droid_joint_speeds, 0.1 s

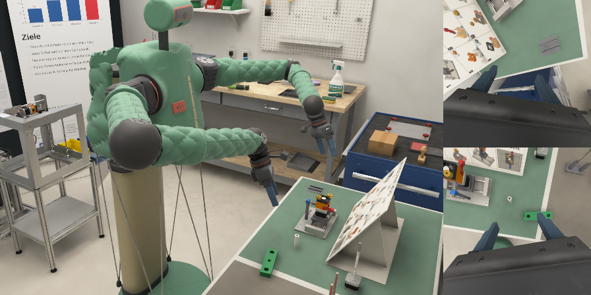R joints 103 48 -115 135 -122 71 71, 617 -138 201, 42 4 -91, 38 -92 14, 81. L joints 78 69 -86 130 -120 74 -67, 665 308 203, 42 -3 -91, -67 66 -34, 80. Torso joints 774. Base. Camera 1040 -1224 900, -46 79 -41, 86 51 1

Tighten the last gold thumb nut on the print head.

[0.00, 0.00, 0.00, 0.00, 0.00, 0.00, 0.00, 0.27, 0.00, -0.02, 0.00, 0.01, 0.00, 0.01, 0.02, 0.27, 0.000, 0.000, 0.000, 0.00]
